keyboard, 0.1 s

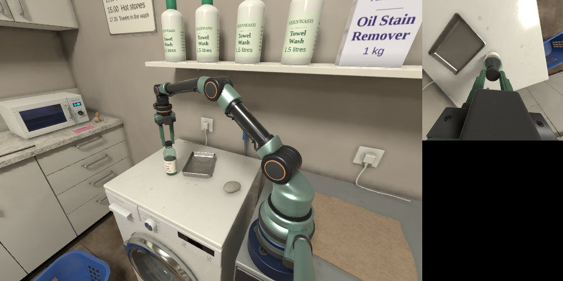R -196 363 703, 0 100 0, -84 0 -54, 30. Camera 537, 0 45 89, 100 0 0

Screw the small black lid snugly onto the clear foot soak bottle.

> x30
